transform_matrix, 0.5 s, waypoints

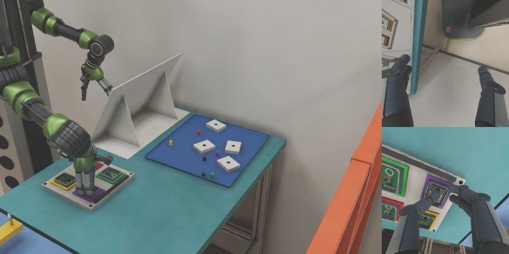R 320 -287 911, 0 0 -100, 20 -98 0, 16, tips 0 -19 147, 12 14 146, -12 15 147. L 100 219 945, 12 -1 -99, -99 9 -12, 126, tips 0 75 145, 12 -74 147, -12 -74 147. Base. Camera 872 -1138 1695, -23 83 -50, 96 27 1
right matrix: 0.979 0.202 -0.003 0.320 0.202 -0.979 0.004 -0.287 -0.002 -0.004 -1.000 0.911; gripper: 0.016; thumb: 0.000 -0.019 0.147; index: 0.012 0.014 0.146; middle: -0.012 0.015 0.147
left matrix: -0.087 -0.989 0.122 0.100 -0.996 0.087 -0.011 0.219 0.000 -0.123 -0.992 0.945; gripper: 0.126; thumb: 0.000 0.075 0.145; index: 0.012 -0.074 0.147; middle: -0.012 -0.074 0.147
base: 0.000 0.000 0.000

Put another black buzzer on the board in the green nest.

right matrix: 0.979 0.202 -0.002 0.325 0.202 -0.979 -0.001 -0.284 -0.003 0.000 -1.000 0.918; gripper: 0.014; thumb: 0.000 -0.017 0.145; index: 0.012 0.016 0.146
left matrix: -0.087 -0.989 0.122 0.099 -0.996 0.087 -0.011 0.220 0.000 -0.123 -0.992 0.945
